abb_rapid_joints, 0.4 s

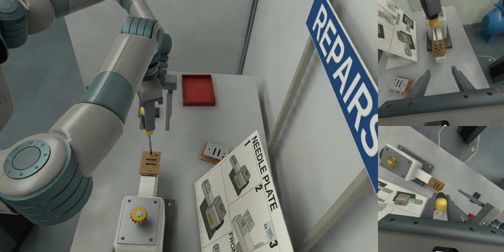R joints 100 -3 -87 90 -80 92 58, 498 161 263, 0 1 -100, -59 80 1, 29. L joints 68 78 -82 126 103 -46 -39, 475 257 129, 16 -65 -74, -97 -24 0, 70. Torso joints 668. Base. Camera 724 -343 870, -15 64 -75, 96 27 4
T_ROB_R: MoveAbsJ [100.3,-3.4,-86.5,90.4,-79.7,92.1,58.0], vmax, fine, tool0;
T_ROB_R: g_MoveTo 28.9;
T_ROB_L: MoveAbsJ [67.8,77.5,-82.3,125.6,103.1,-45.5,-39.3], vmax, fine, tool0;
T_ROB_L: g_MoveTo 69.6;
Set_torso [668.4];
Set_base [0.0,0.0,0.0];

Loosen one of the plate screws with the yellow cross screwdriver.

T_ROB_R: MoveAbsJ [99.8,-3.9,-86.2,89.5,-79.8,93.0,48.8], vmax, fine, tool0;
T_ROB_R: g_MoveTo 0.0;
Set_base [0.1,0.0,0.0];
